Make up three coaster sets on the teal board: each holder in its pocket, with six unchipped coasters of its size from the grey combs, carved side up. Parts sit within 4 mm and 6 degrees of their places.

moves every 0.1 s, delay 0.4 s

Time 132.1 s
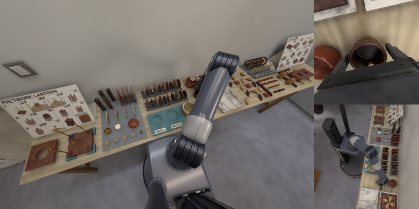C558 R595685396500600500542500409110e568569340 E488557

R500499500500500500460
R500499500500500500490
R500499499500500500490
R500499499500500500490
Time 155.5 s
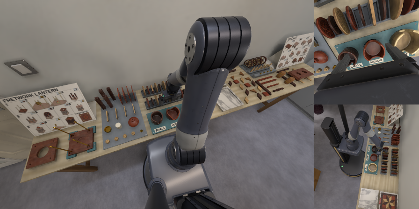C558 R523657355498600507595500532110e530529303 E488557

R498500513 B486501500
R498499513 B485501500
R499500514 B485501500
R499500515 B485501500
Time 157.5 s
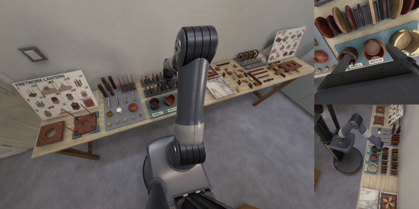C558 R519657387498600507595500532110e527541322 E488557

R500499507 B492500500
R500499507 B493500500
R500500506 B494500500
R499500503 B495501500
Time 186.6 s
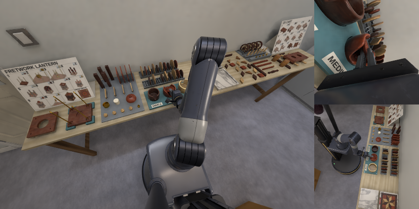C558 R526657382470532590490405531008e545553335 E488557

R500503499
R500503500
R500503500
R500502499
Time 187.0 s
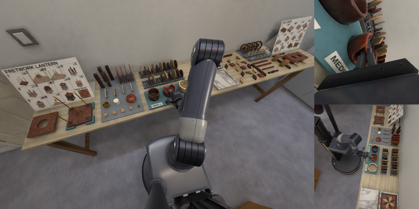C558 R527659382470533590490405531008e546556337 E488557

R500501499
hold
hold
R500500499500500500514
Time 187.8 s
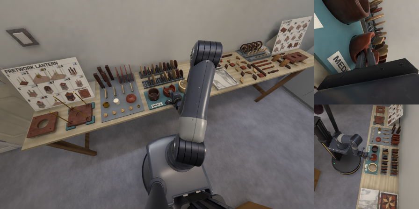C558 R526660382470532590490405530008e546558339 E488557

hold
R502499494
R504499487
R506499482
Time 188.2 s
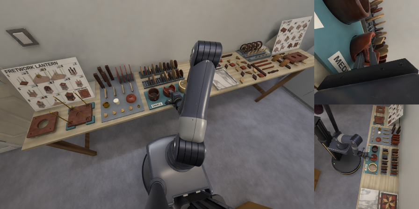C558 R526660382470532590490405530016e546558339 E488557

R507500481
R506500483
R504499487
R502499493
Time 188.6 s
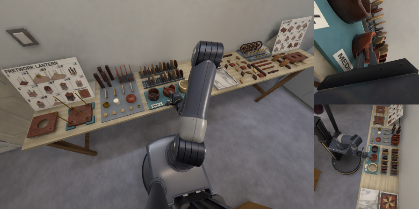C558 R527660379470532590490405530016e547558339 E488557

hold
hold
R500492499500500500508
R500481499499500500500
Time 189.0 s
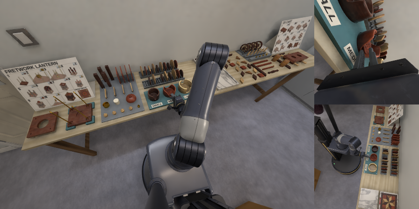C558 R530660372470532590490405530016e553559339 E488557

R501470499496503499500
R502465501493506498500
R505470511491510500500
R509480521490512502500
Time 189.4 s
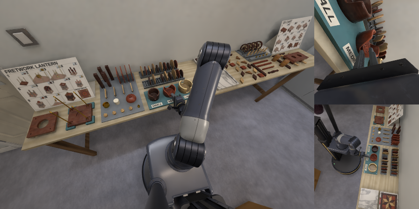C558 R530658372470532590490405530021e553558338 E488557

R510487526490513504500
R510491525491513505500
R509493523491513506500
R509494522491513507500
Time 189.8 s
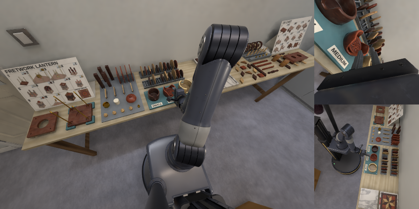C557 R532644377482544588495410543024e541535314 E488557

R509493521492513508500
R509494520493513508500
R508494520493512508500
R507495520493512509500
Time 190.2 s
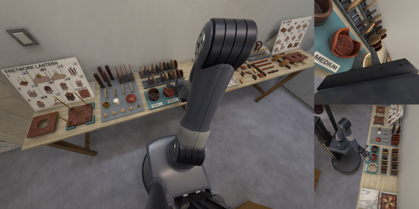C557 R536641388494554584513417555024e536531306 E488557

R508497518493512509500
R508499518493512509500
R508500518492512510500
R507501518493511510500
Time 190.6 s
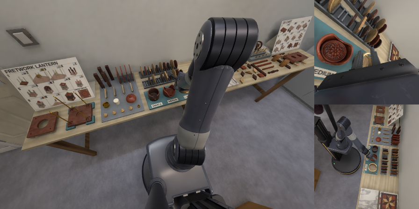C558 R539639397502563578534427559024e535531306 E488557

R508501518493511510500
R507501518493511510500
R507500517493511510500
R507501517493511510500
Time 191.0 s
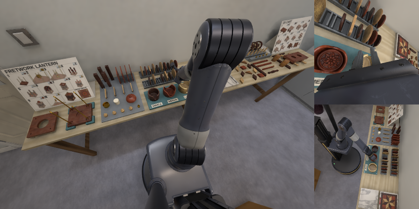C558 R542639404505571570552438559024e536532308 E488557

R507501517493511510500
R507501517494511511500
R507501517494510511500
R507501517493510511500
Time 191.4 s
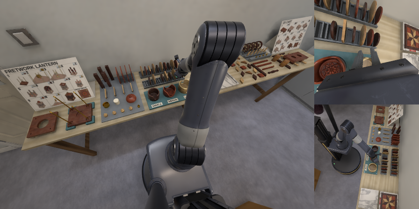C558 R545640413504580560572456553024e537536315 E488557

R506502516493510511500
R505503514493509512500
R503506512492508512500
R501508509492508511500
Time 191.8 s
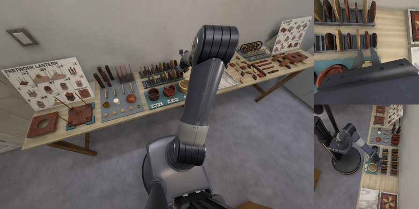C558 R548640419500585552584472546024e539539320 E488557

R500511507494506508500
R500512505497503505500
R500507503
hold
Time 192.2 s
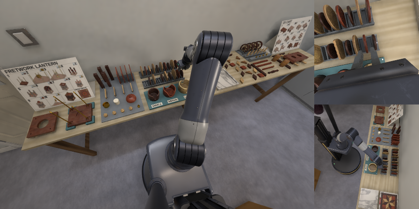C558 R550643426491590542593492536024e543546328 E488557

R499499499
hold
R500499499
hold
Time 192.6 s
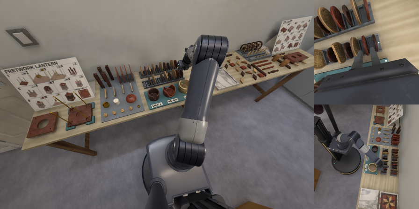C558 R550647428487591539595500532024e544551333 E488557

hold
R500498499
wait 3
R500503500
R499507501
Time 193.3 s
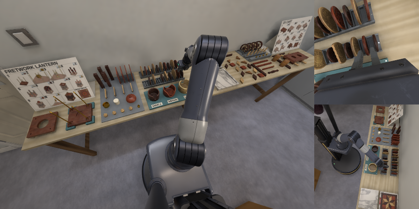C558 R549646428487591539595500532024e544550333 E488557

R498510503
R498511504
R498512504
R498512503
R499510502
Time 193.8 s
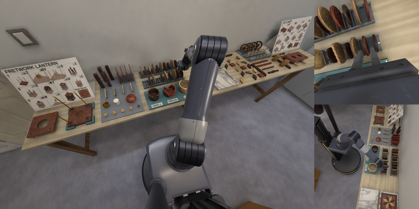C558 R549648428487591539595500532024e544551334 E488557

R499506501
R500502500
hold
hold
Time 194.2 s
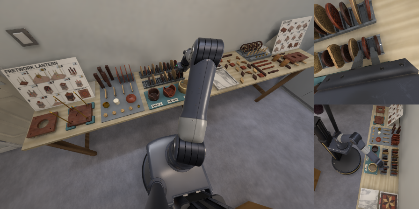C558 R548654430487591539595500532024e544555337 E488557

R500499499
R500499499500500500476
hold
hold
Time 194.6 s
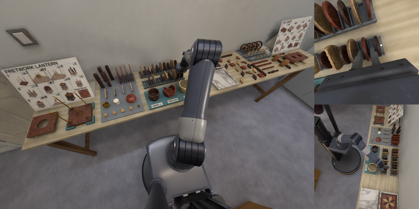C558 R548655431487591539595500532024e544556338 E488557

hold
hold
hold
hold
hold
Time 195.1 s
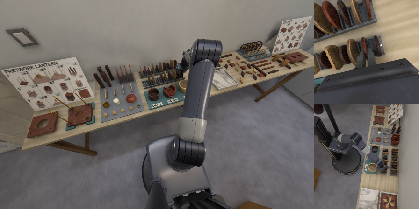C558 R548655431487591539595500532008e544556338 E488557

R500490499
R500480499
R501467497
R501460495
R501457493502499498500
R501461491505497495500
R498472489507494492500
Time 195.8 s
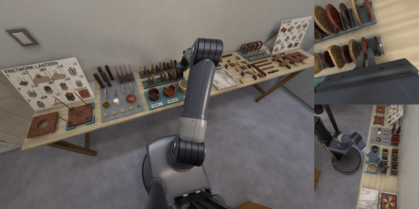C558 R548650430487591539595500532008e544552335 E488557

R496483487508492489500
R494491486509491488500
R493496486509491489500
R493498485508491489500
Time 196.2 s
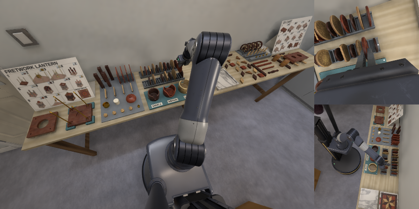C558 R548633427490590543594493534008e542543325 E488557

R492498485507490489500
R492499485507490489500
R493500485508490489500
R493499485508489489500
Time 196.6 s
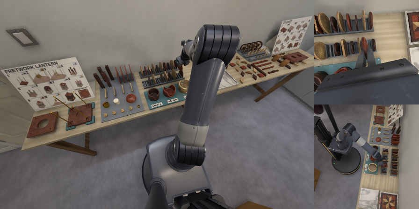C558 R546630422499584554585473544008e538537317 E488557

R493499485508489489500
R493499485508489490500
R493500485508489490500
R493501485508489490500
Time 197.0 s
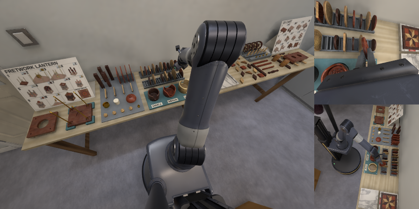C558 R543630416503578562573456552008e536534312 E488557

R493502485507489490500
R493502484508489490500
R493503483508489491500
R493503483508488491500
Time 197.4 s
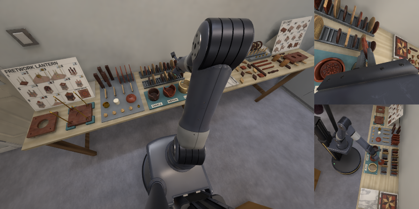C558 R539629409504568573553437556008e534531305 E488557

R492503483508488491500
R492503483508488491500
R493503483509488492500
R493504482509488493500
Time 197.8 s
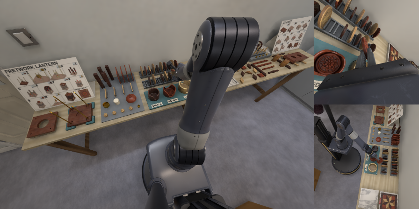C558 R536631402500559581533424556008e534529303 E488557

R491505482509488493500
R491507481510488493500
R492510481510487494500
R493519482510487495500
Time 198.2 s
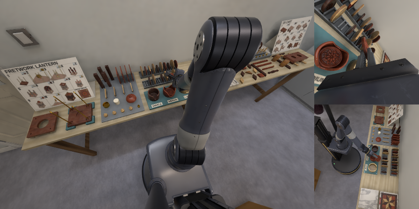C558 R532632395492548587513414549008e535530304 E488557

R494527483509488497500
R495527487506492499500
R497519491503496500500
R498510495
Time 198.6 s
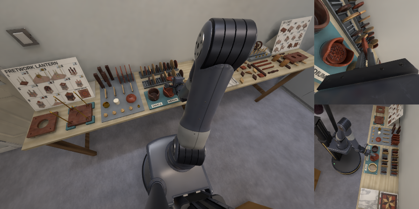C557 R529636387479537591496407537008e539535313 E488557

hold
R500500499
hold
hold
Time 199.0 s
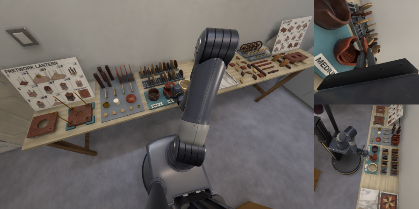C558 R527646382470531590490405529008e543544326 E488557

R500502500
R500504500
R500505500500499500500
R501505500
R501505500
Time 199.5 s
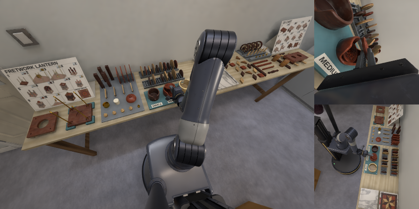C558 R526647381470531590490405529008e544544327 E488557

R500505499
R500505499
R500505499
R500504500
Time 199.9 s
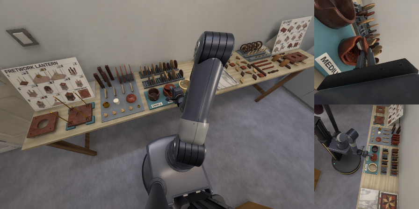C558 R526649382470531590490405529008e545547329 E488557

R500504500
R500505500
R500505500
R501504500
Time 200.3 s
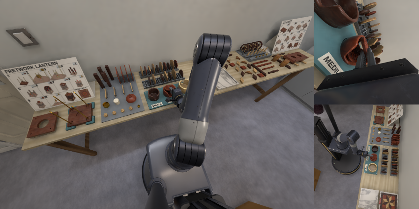C558 R526652382470531590490405529008e545549331 E488557

R500505499
R500505499
R500505500
R500504500
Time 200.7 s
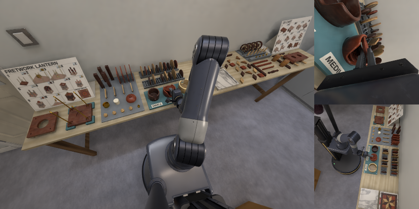C558 R526654382470531590490405529008e545551333 E488557

R500504499
R500504499
R501503499
R501502499
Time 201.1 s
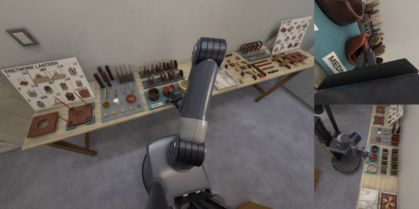C558 R526656382470531590490405529008e546554336 E488557

hold
R500501500
hold
hold
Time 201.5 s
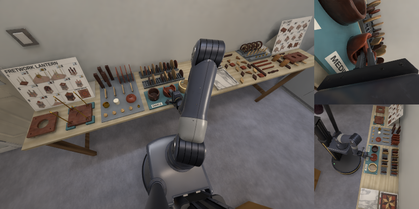C558 R527658382470531590490405529008e546556337 E488557

hold
hold
hold
hold
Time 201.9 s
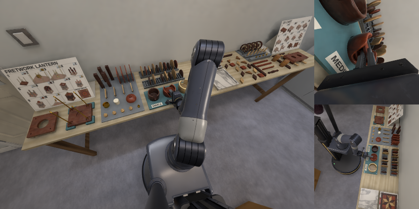C558 R527658382470530590490405529008e546556338 E488557

hold
R500501499500500500514
R500501499500500500507
hold
R500499500
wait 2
R502499494
R504499488
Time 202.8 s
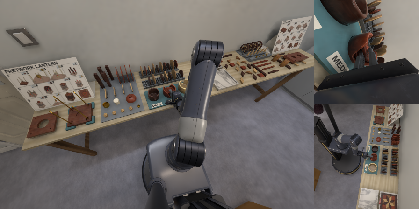C558 R526658382470531590490405529015e546556338 E488557

R506499484
R506499482
R505500484
R504500488
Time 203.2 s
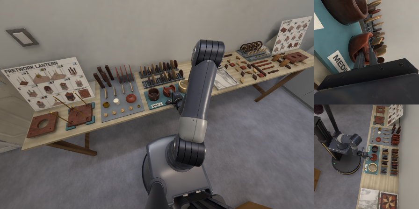C558 R527658379470531590490405529015e548557338 E488557

hold
hold
hold
R500489498499501500509
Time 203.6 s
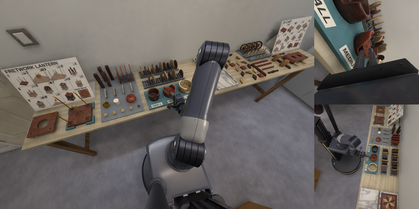C558 R529658373470531590490405529015e552558338 E488557

R501477499498502500500
R502470504494505499500
R504468513490509499500
R506474525490512501500
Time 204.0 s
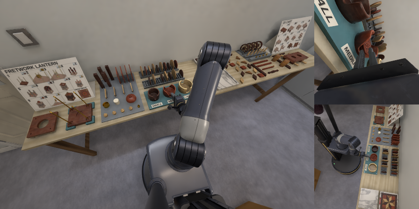C558 R530656372470531590490405530021e552555336 E488557

R509484536491513503500
R510491542491513505500
R509491541491513507500
R509491537492513508500
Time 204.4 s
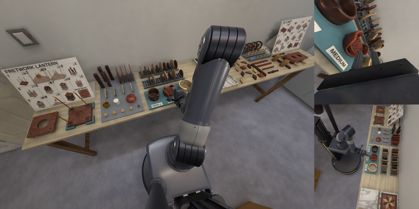C557 R531644379481541589494409541024e541536316 E488557

R509492535493514509500
R508493533493514509500
R507493531493513510500
R508494530493512510500
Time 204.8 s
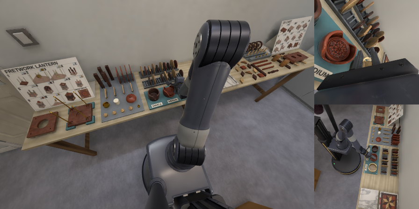C558 R535641394492550586510414551024e537534311 E488557

R508496529493512510500
R508497529493512511500
R508499529493512511500
R508501529494511511500
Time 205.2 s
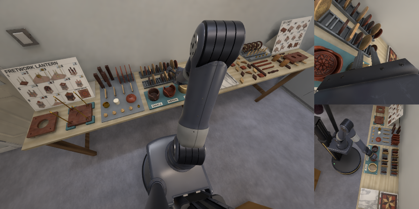C558 R539638410501560580535425556024e535534313 E488557

R507503530494511512500
R507503530494511512500
R508502529494511512500
R508502528494510512500
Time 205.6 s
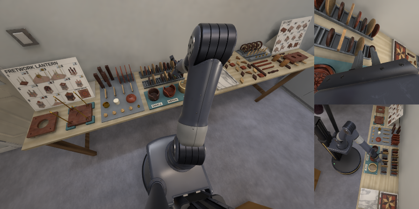C558 R542637423504569573557438555024e536539320 E488557

R508503529494510513500
R507503530494510513500
R507503530495510513500
R507503530495509514500
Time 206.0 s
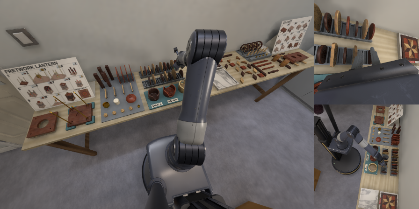C558 R544639435503575566573454550024e537544327 E488557

R507504528495508514500
R504507522494507514500
R502510517493507514500
R499513512495504510500
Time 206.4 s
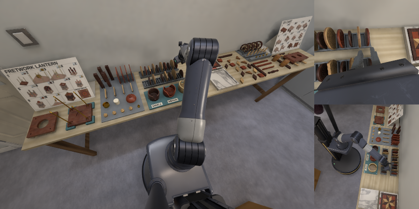C558 R548641450495581558589477540024e542558340 E488557

R497514508497502505500
R498509503499501502500
hold
hold
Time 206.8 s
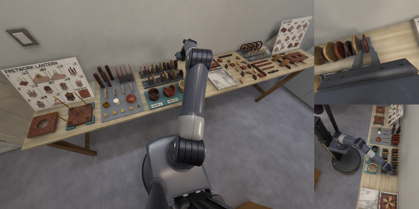C558 R549645458484585551595498532024e545572348 E488557

hold
R500502502
R499505504
R498509505
